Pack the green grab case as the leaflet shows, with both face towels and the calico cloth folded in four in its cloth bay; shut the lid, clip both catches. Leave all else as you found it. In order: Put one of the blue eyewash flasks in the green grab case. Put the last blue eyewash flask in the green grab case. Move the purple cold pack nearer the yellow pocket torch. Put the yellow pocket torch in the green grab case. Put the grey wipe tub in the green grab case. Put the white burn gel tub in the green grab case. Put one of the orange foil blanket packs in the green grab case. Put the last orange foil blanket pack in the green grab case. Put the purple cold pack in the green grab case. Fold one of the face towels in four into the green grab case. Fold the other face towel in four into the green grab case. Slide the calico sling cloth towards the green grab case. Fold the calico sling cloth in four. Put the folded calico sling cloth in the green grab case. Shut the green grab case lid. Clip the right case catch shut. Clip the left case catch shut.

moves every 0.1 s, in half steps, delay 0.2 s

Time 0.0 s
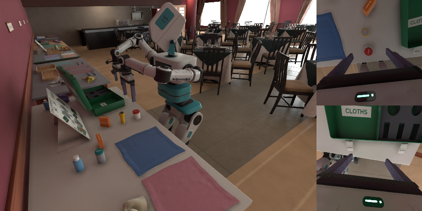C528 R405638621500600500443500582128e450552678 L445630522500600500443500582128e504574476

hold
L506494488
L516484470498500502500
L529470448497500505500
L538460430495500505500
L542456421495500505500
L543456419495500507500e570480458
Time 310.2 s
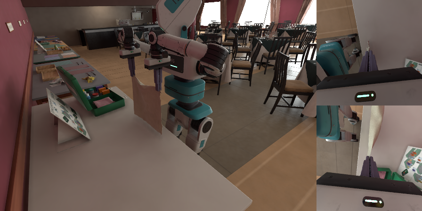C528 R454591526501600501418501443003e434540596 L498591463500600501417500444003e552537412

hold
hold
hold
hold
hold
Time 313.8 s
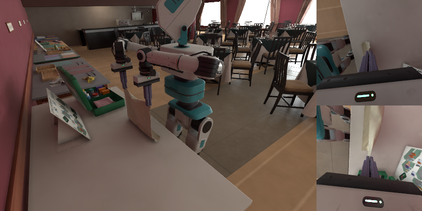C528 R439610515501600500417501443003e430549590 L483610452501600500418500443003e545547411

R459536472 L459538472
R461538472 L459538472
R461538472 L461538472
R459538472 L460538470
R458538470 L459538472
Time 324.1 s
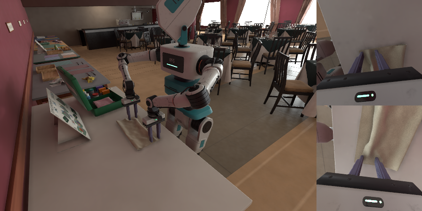C528 R446674522500600500418500443044e428577589 L490674459500600500418500443044e540578411

hold
hold
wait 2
R500494502 L502498502
R500482502 L502492502
R500468500 L500486500
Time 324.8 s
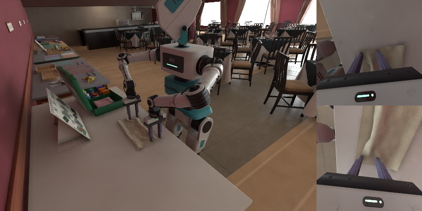C528 R448674523500600499418499443050e428577590 L491674460500600500418500443050e540578410

R502460500500502500500 L498482498
R497464497500514500500 L498480498
R495472495502528500500 L500478500
R495482495502534500500 L500480500
R494490493500536500500 L500480500
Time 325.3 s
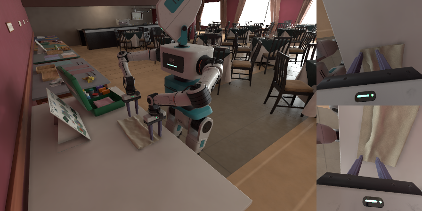C528 R448666523500600499415499447050e428574591 L491670460500600500418500443050e541576410

R492494494500536500500 L500480500
R492496494500536500500 L500480500
R494498493500536500500e499498494 L500480500
R494498493500536498500e499496496 L500478500
R494498493500534500500 L500476498
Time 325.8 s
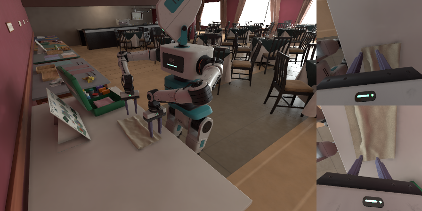C528 R446662521500600500402500478050e428574591 L491664460500600500418500443050e542573409

R494500493500534500500 L500472498
R494500493500536500500 L501472496
R494498493500536500500 L501468494
R494498493500536500500 L501466494
R493498495500536500500 L502466491
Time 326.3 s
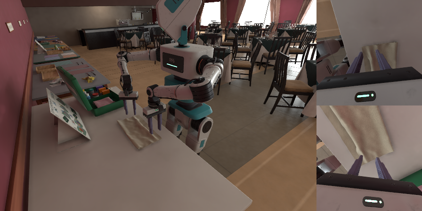C528 R444662519500600500401500512050e428574590 L491657459500600500418500443050e543569408

R493498495500536500500 L502466491
R494498493500536500500 L502464491
R494498493500536500500e499496494 L502464491
R494500493500536500500 L502464491
R494498493498534500500 L502464491
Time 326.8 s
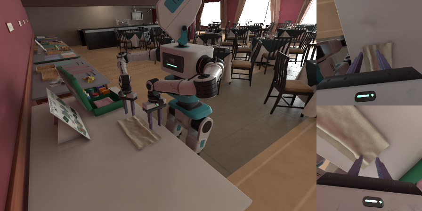C528 R443662518500600500411500545050e428575589 L492648457500600500418500443050e546564407

R494498493500534500500 L502464491
R494498493500536500500 L502466491
R494500493500534500500 L502466491e508478500
R495500495500526500500 L501474494
R497498497500518500500 L501482496
